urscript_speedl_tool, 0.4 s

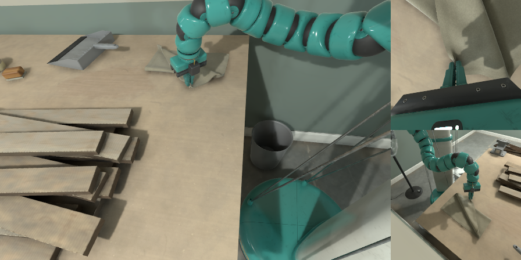R -69 481 601, -11 98 18, 85 0 52, 4. Camera 1318, -7 79 61, 100 9 0

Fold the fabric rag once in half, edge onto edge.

speedl(in_tool([-0.001, 0.008, 0.000, 0.00, 0.00, 0.00]), a=5)
rq_move(247)
